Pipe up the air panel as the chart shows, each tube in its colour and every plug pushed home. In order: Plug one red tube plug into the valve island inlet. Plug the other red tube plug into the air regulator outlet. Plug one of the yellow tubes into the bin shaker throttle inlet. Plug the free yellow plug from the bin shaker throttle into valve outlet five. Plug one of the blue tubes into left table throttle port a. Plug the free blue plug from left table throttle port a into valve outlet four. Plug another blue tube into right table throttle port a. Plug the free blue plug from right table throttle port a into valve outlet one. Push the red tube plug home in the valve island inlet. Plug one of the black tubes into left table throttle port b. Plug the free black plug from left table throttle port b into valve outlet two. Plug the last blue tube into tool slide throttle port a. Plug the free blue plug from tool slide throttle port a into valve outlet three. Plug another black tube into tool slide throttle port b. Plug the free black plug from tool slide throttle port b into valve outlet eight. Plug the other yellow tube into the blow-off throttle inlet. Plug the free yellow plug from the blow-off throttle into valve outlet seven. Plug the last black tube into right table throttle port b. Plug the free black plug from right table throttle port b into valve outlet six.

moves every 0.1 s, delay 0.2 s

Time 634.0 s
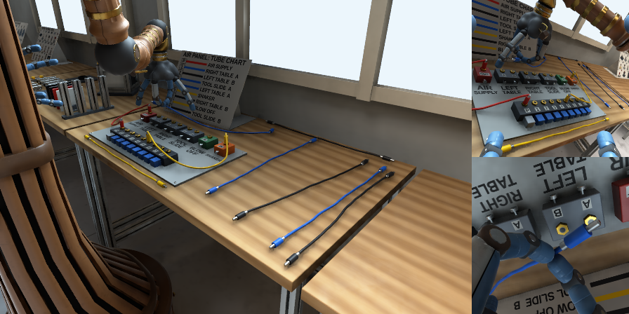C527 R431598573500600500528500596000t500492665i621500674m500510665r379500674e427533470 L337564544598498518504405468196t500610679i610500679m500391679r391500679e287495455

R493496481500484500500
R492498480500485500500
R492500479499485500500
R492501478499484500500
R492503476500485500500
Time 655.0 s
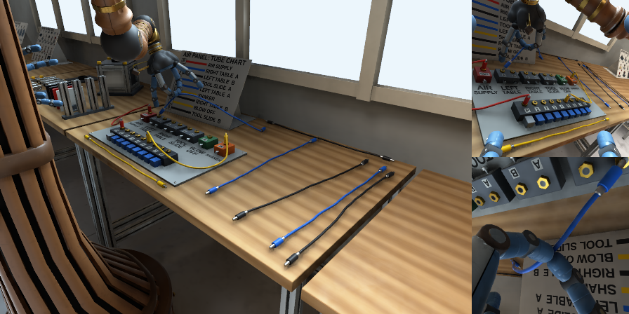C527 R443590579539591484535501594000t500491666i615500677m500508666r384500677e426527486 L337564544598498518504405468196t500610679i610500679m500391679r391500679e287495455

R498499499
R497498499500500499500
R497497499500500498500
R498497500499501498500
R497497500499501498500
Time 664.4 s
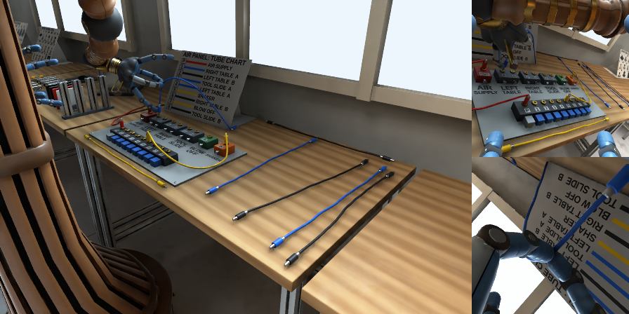C527 R428581586592538496504501600000t500491665i615500677m500508666r384500677e409516504 L337564544598498518504405468196t500610679i610500679m500391679r391500679e287495455

hold
R500499499
R499499499
R499499500
R499499500
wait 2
R500500499
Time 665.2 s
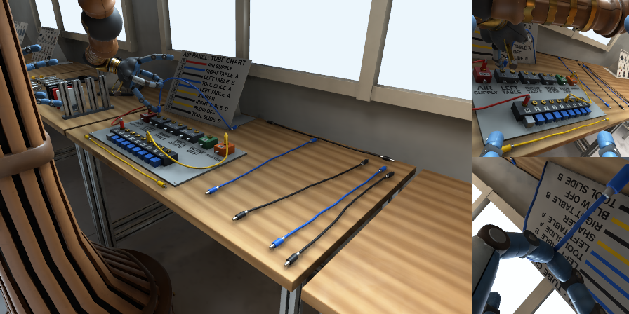C527 R427581586592538496504501600000t500491665i615500677m500508666r384500677e408516504 L337564544598498518504405468196t500610679i610500679m500391679r391500679e287495455

R500501499
hold
R501501498
R501501498
R501502498
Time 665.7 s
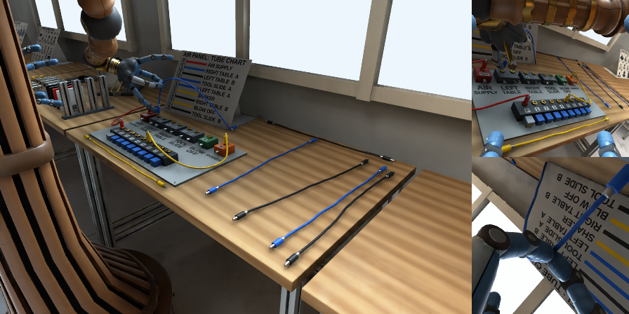C527 R427581586592538496504501600000t500491665i615500677m500508666r384500677e408515504 L337564544598498518504405468196t500610679i610500679m500391679r391500679e287495455

R501501499
R500501499
hold
hold
hold
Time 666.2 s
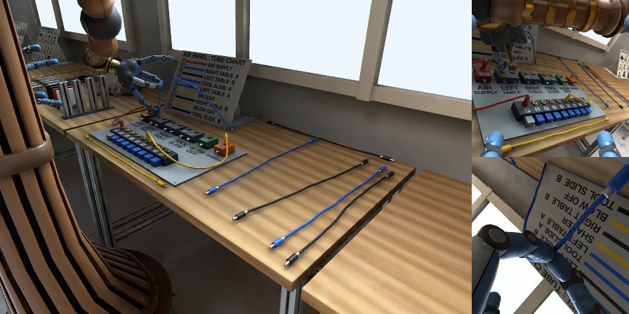C527 R427582586592538496504501600000t500491665i615500677m500508666r384500677e408515505 L337564544598498518504405468196t500610679i610500679m500391679r391500679e287495455

R500500500
R499500500
R498499500
R497500500
R497500500
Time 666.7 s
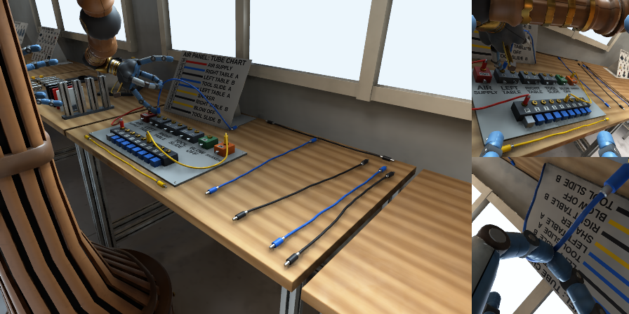C527 R427582586592538496504501600000t500491665i615500677m500508666r384500677e407515505 L337564544598498518504405468196t500610679i610500679m500391679r391500679e287495455

R497500500
R498500500
R499501499
R499501499
R499501499
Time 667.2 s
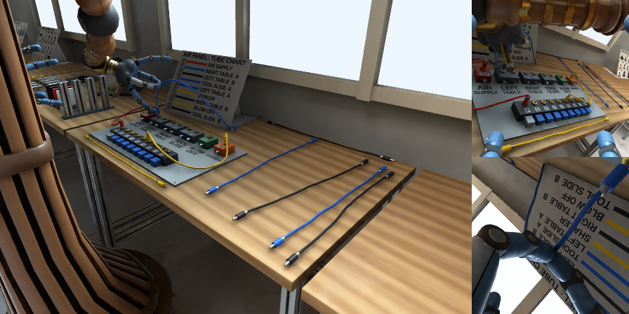C527 R425583587593538496504501600000t500491665i615500677m500508666r384500677e406514506 L337564544598498518504405468196t500610679i610500679m500391679r391500679e287495455

R499501499
R499502498
hold
hold
R501501499
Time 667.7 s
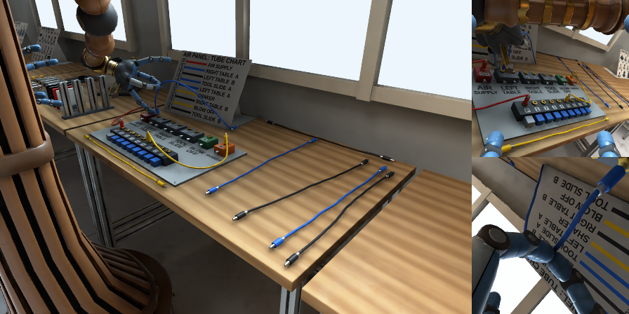C527 R424583587592538496504501600000t500491665i615500677m500508666r384500677e405513507 L337564544598498518504405468196t500610679i610500679m500391679r391500679e287495455

hold
hold
hold
hold
hold
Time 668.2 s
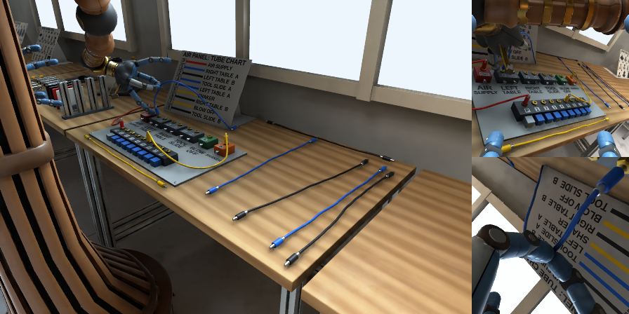C527 R424584587592538496504501600000t500491665i615500677m500508666r384500677e404513507 L337564544598498518504405468196t500610679i610500679m500391679r391500679e287495455

R502499498
R503500498
R504500499
hold
R503499499
hold
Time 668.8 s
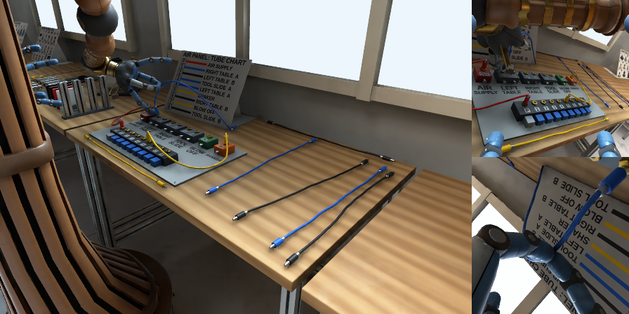C527 R425584586592538496504501600000t500491665i615500677m500508666r384500677e405513506 L337564543598498518504405468196t500610679i610500679m500391679r391500679e287495455

R502500498
hold
R502500499
hold
R501501499
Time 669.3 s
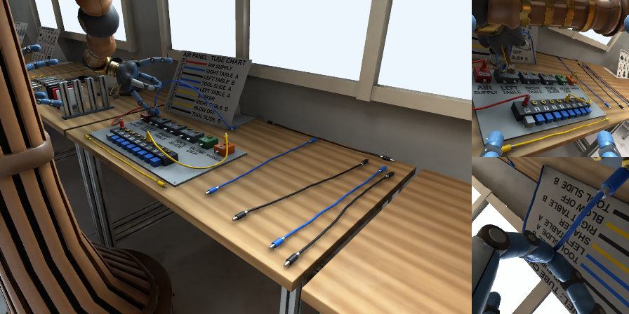C527 R426584586592538496504501600000t500491665i615500677m500508666r384500677e406514506 L337564544598498518504405468196t500610679i610500679m500391679r391500679e287495455

hold
R501501499
hold
hold
hold
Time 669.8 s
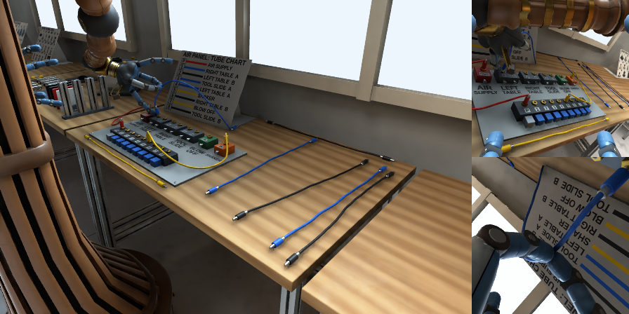C527 R426584586592538496504501600000t500491665i615500677m500508666r384500677e406514506 L337564544598498518504405468196t500610679i610500679m500391679r391500679e287495455

hold
hold
hold
hold
R502500500500500502500
R503500500500500503500
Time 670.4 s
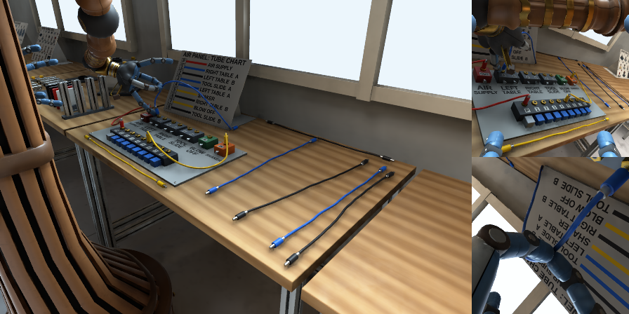C527 R426584586592538496504501600000t500491665i615500677m500508666r384500677e406514506 L337564544598498518504405468196t500610679i610500679m500391679r391500679e287495455

R503500500501500503500
R503500500501500504500
R504500500500500504500
R504500500500500503500
R503500501500500503500
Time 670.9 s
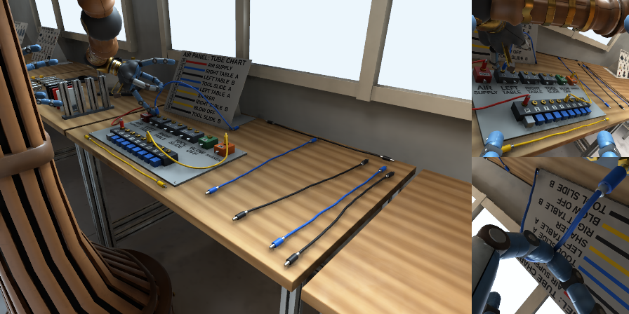C527 R427585587590543496504501600000t500491665i615500677m500508666r384500677e409516504 L337564544598498518504405468196t500610679i610500679m500391679r391500679e287495455

R503500501500500504500
R503500501500500504500
R503500500500500504500
R503499501501500503500
R503499501501500502500
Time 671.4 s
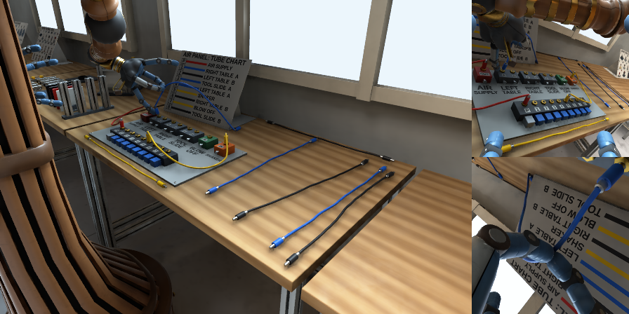C527 R429585588587549496504501600000t500491665i615500677m500508666r384500677e412517502 L337564544598498518504405468196t500610679i610500679m500391679r391500679e287495455

R502499500500500502500
hold
hold
hold
R501500499500500503500
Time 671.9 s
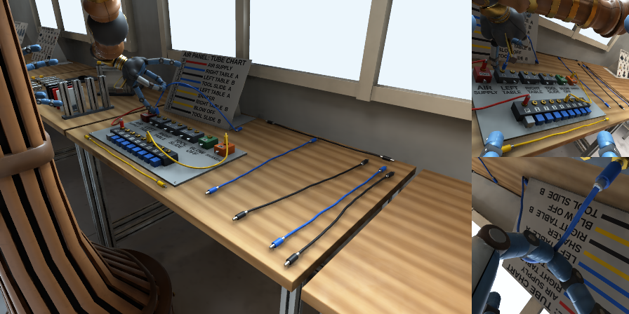C527 R430585588585553496504501600000t500491665i615500677m500508666r384500677e413518501 L337564544598498518504405468196t500610679i610500679m500391679r391500679e287495455

R502500500500499508500
R503500500500499512500
R504500500501499514500
R505500500501499515500
R505500500500499515500
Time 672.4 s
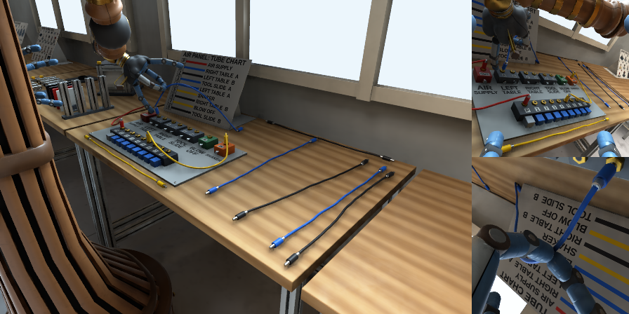C527 R430586589578562497503501600000t500491665i615500677m500508666r384500677e416521498 L337564544598498518504405468196t500610679i610500679m500391679r391500679e287495455

R506502499500498515500
R507503499500497515500
R507503498499496515500
R507502499500496515500
R508504498500496514500
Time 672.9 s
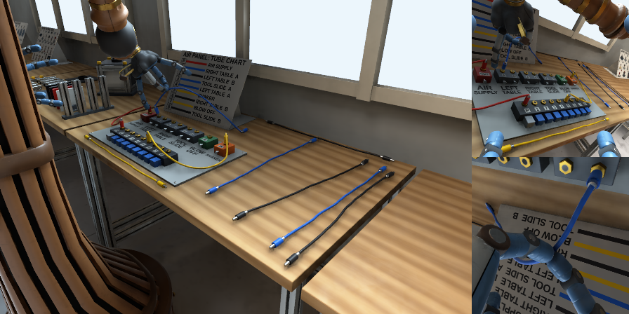C527 R432587589558582500499501600000t500491665i615500677m500508666r384500677e422525490 L337564544598498518504405468196t500610679i610500679m500391679r391500679e287495455

R507505499499495514500
R506504498499495515500
R507503499499495515500
R507504498498496514500
R507505498498496514500
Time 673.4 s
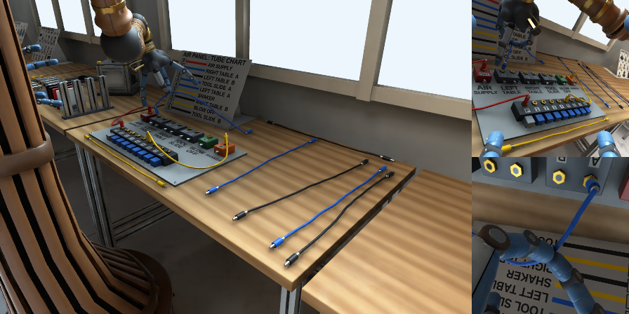C527 R435590589533594502490501599000t500491665i615500677m500508666r384500677e427528484 L337564544598498518504405468196t500610679i610500679m500391679r391500679e287495455

R506506498498496514500
R507506497498497513500
R505504497498498511500
R504502497499498508500
hold
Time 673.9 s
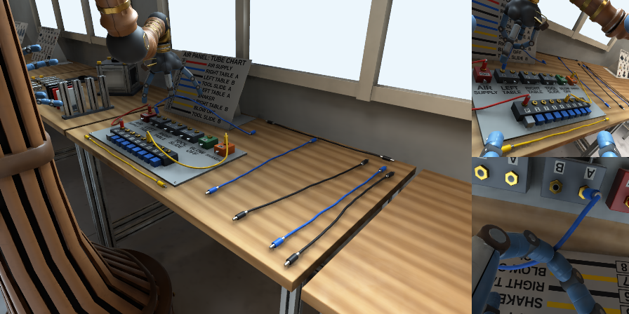C527 R437593588507600500482501598000t500491665i615500677m500508666r384500677e431528484 L337564544598498518504405468196t500610679i610500679m500391679r391500679e287495455

R500500498500500501500
hold
R500499499
hold
hold
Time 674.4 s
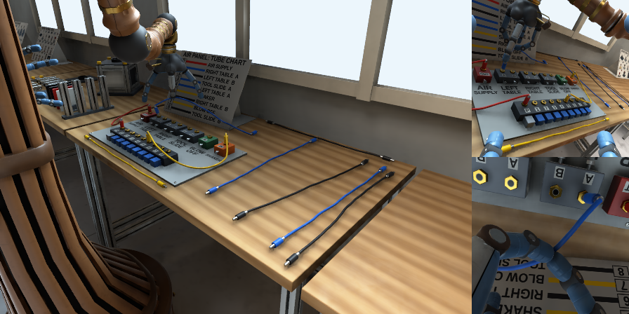C527 R438594587500600499480501598000t500491665i615500677m500508666r384500677e432528484 L337564544598498518504405468196t500610679i610500679m500391679r391500679e287495455

hold
hold
hold
hold
hold
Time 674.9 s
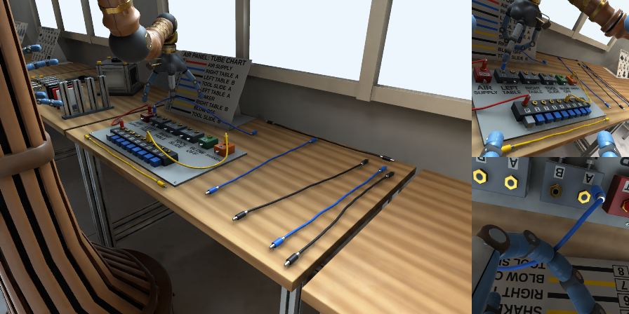C527 R438594587500600499480501598000t500491665i615500677m500508666r384500677e432528484 L337564544598498518504405468196t500610679i610500679m500391679r391500679e287495455

hold
hold
hold
hold
hold
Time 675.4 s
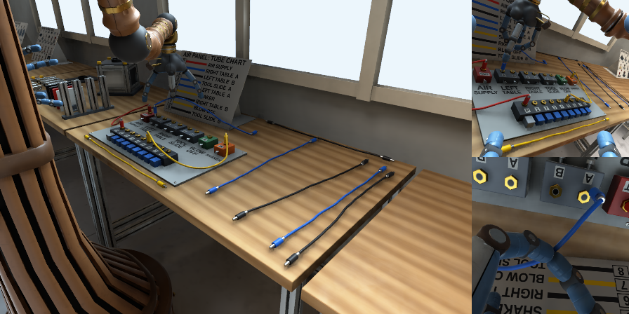C527 R438594587500600499480501598000t500491665i615500677m500508666r384500677e432528484 L337564544598498518504405468196t500610679i610500679m500391679r391500679e287495455

hold
hold
hold
hold
hold
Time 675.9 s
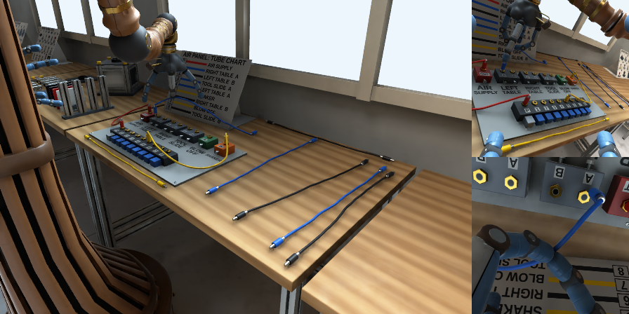C527 R438594587500600499480501598000t500491665i615500677m500508666r384500677e432528484 L337564544598498518504405468196t500610679i610500679m500391679r391500679e287495455

R500498499
hold
R500497499
R500496499
R501497499500501501500
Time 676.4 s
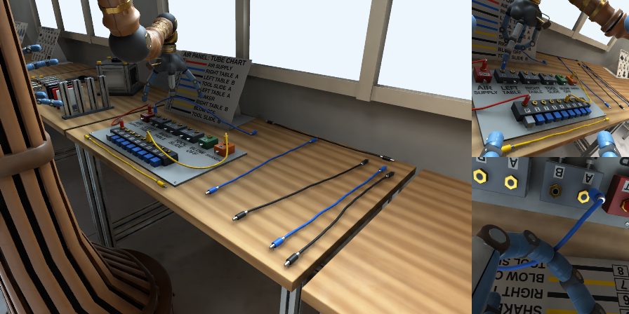C527 R438594587500600499480501598000t500491665i615500677m500508666r384500677e432528484 L337564544598498518504405468196t500610679i610500679m500391679r391500679e287495455

R502499499500502502500
R503499498499502502500
R505499498499502502500
R506499498500503502500
R507499498500503502500
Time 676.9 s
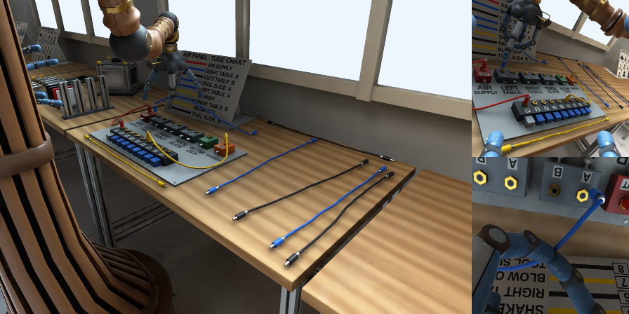C527 R438593587498600499483501598000t500491665i615500677m500508666r384500677e433528484 L337564544598498518504405468196t500610679i610500679m500391679r391500679e287495455

R506499498500502502500
R505499498
R503499498500501500500
hold
hold
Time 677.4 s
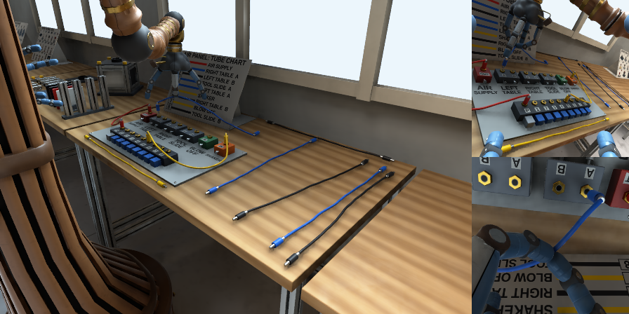C527 R441593587495600499486501599000t500491665i615500677m500508666r384500677e434527484 L337564544598498518504405468196t500610679i610500679m500391679r391500679e287495455

hold
hold
hold
hold
hold
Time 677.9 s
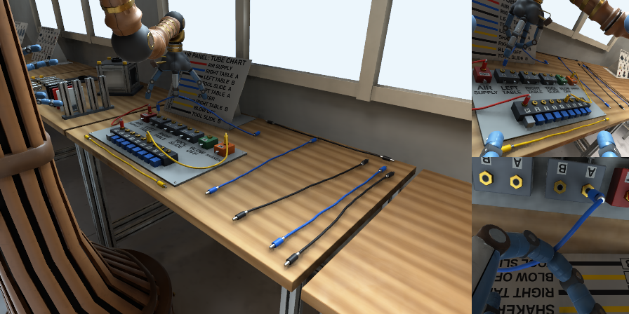C527 R442593587495600498487501599000t500491665i615500677m500508666r384500677e434527484 L337564544598498518504405468196t500610679i610500679m500391679r391500679e287495455

Ri497500501
Ri494500502
Ri494500502
Ri494500502
Ri495500501
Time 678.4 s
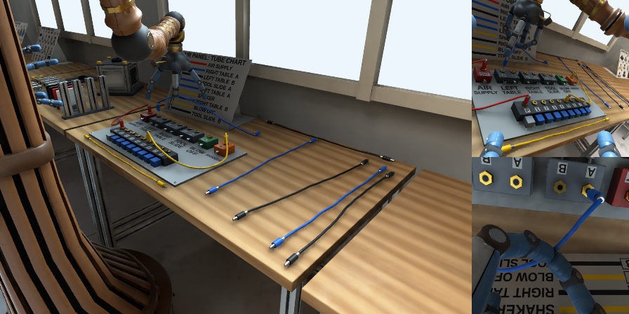C527 R442593587495600498487501599000t500491665i613500678m500508666r384500677e434527484 L337564544598498518504405468196t500610679i610500679m500391679r391500679e287495455

Ri496500501
Ri496500501
Ri496500501
hold
Ri497500500
Ri497500500
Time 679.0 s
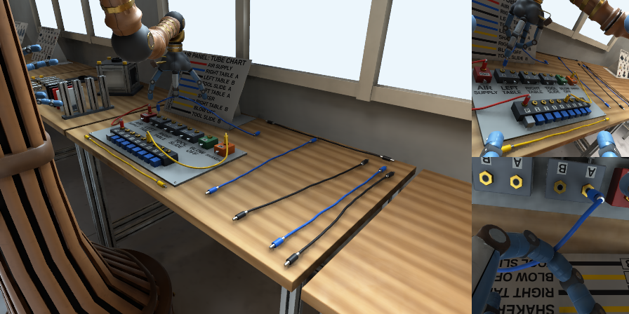C527 R442593587495600498487501599000t500491665i604500680m500508666r384500677e434527484 L337564544598498518504405468196t500610679i610500679m500391679r391500679e287495455

Ri497500500
Ri500500499
Ri491500502
Ri491500502
Ri491500502
Ri491500502
Ri491500501
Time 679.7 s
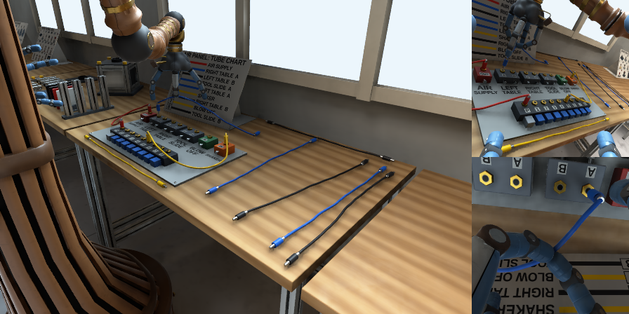C527 R442593587495600498487501599000t500491665i593500682m500508666r384500677e434527484 L337564544598498518504405468196t500610679i610500679m500391679r391500679e287495455

Ri491500501
Ri491500501
Ri491500501
Ri491500501
Ri491500500
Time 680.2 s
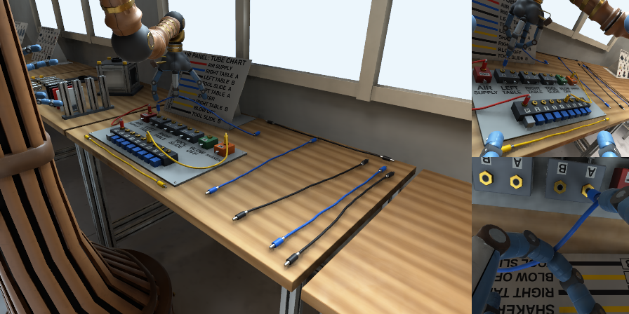C527 R442593587495600498487501599000t500491665i581500684m500508666r384500677e434527484 L337564544598498518504405468196t500610679i610500679m500391679r391500679e287495455

Ri491500500
Ri491500500
Ri491500500
R500500499i493500499
hold
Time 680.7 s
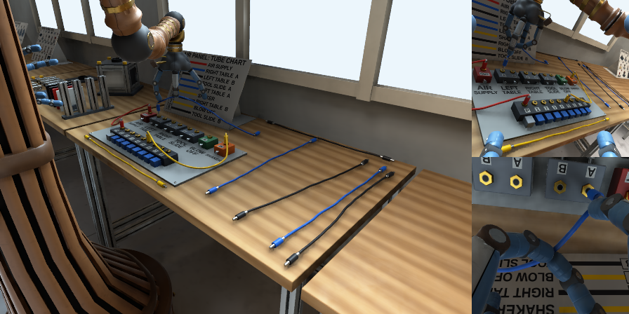C527 R442593587495600498487501599000t500491665i568500684m500508666r384500677e434527484 L337564544598498518504405468196t500610679i610500679m500391679r391500679e287495455

R500501499i497500499
R500501498i497500499
R499501498t500511490i497500499
R499501498i497500499
R500501499i497500499
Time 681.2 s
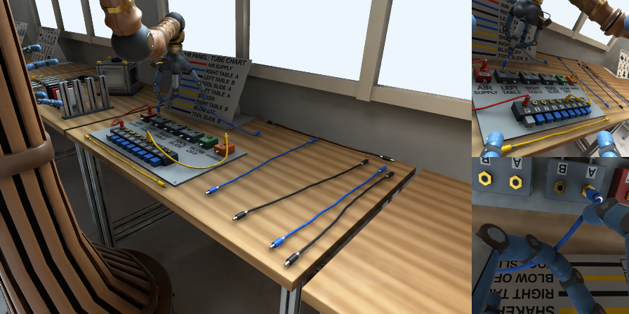C527 R442593587495600498487501599000t500493664i561500683m500508666r384500677e434527484 L337564544598498518504405468196t500610679i610500679m500391679r391500679e287495455

R500501499i497500499
Ri497500499
Ri497500499
Ri497500499
Ri497500499
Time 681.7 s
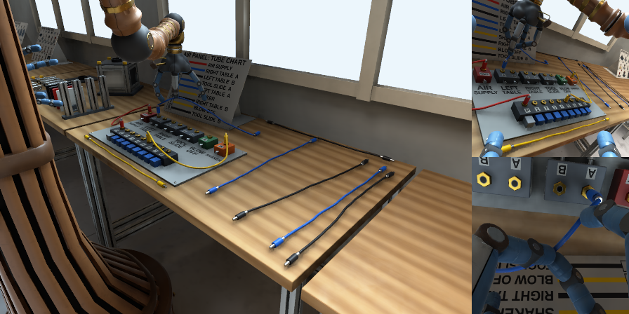C527 R441594587495600498487501599000t500494664i557500681m500508666r384500677e434528484 L337564544598498518504405468196t500610679i610500679m500391679r391500679e287495455

Ri498500499
Ri498500499
Ri498500499
hold
hold
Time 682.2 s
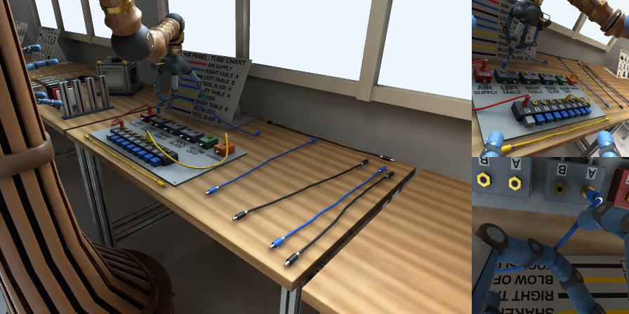C527 R441594587495600498487501599000t500494664i553500680m500508666r384500677e434528484 L337564544598498518504405468196t500610679i610500679m500391679r391500679e287495455

hold
hold
hold
hold
hold
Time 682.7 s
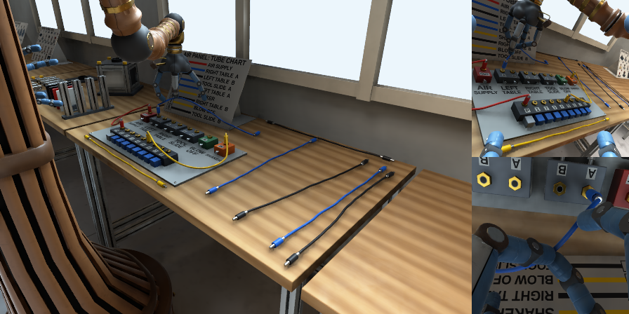C527 R441594587495600498487501599000t500494664i553500679m500508666r384500677e434528484 L337564544598498518504405468196t500610679i610500679m500391679r391500679e287495455

hold
hold
hold
hold
hold
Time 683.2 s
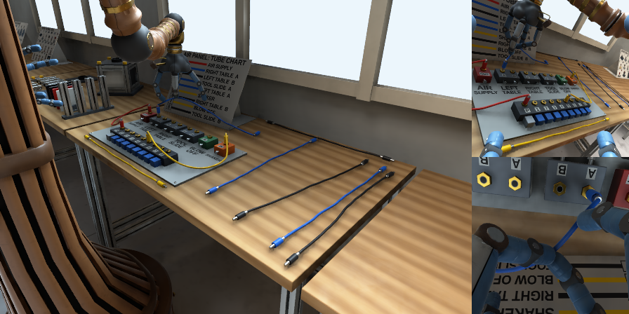C527 R441594587495600498487501599000t500494664i553500679m500508666r384500677e434528484 L337564544598498518504405468196t500610679i610500679m500391679r391500679e287495455

hold
hold
hold
hold
hold
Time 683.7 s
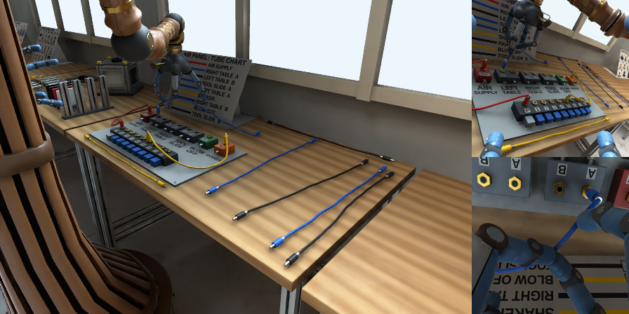C527 R441594587495600498487501599000t500494664i553500679m500508666r384500677e434528484 L337564544598498518504405468196t500610679i610500679m500391679r391500679e287495455

hold
hold
hold
hold
hold
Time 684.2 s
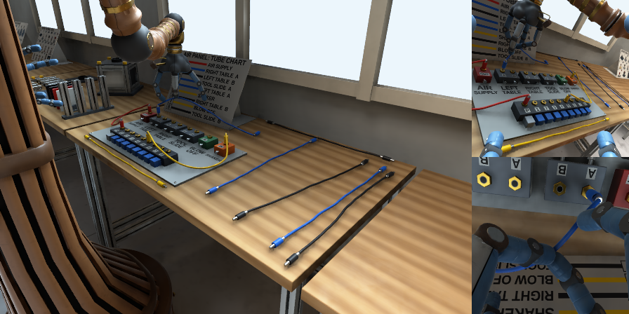C527 R441594587495600498487501599000t500494664i553500679m500508666r384500677e434528484 L337564544598498518504405468196t500610679i610500679m500391679r391500679e287495455

hold
hold
hold
hold
hold
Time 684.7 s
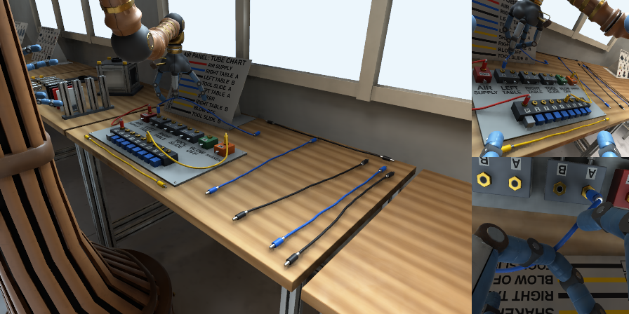C527 R441594587495600498487501599000t500494664i553500679m500508666r384500677e434528484 L337564544598498518504405468196t500610679i610500679m500391679r391500679e287495455

Ri508500501
Ri509500501
Ri509500501
Ri509500501
Ri509500501
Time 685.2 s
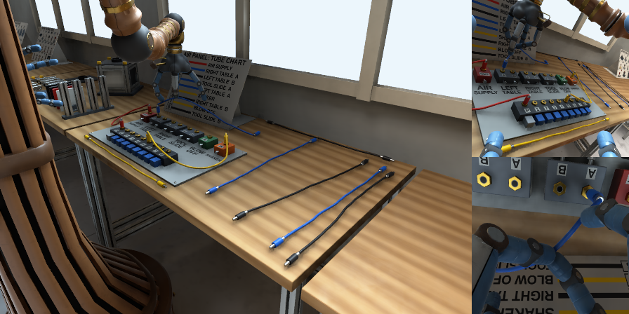C527 R441594587495600498487501599000t500494664i559500680m500508666r384500677e434528484 L337564544598498518504405468196t500610679i610500679m500391679r391500679e287495455

Ri509500501
Ri509500500
Ri509500500
Ri508500500
Ri507500499
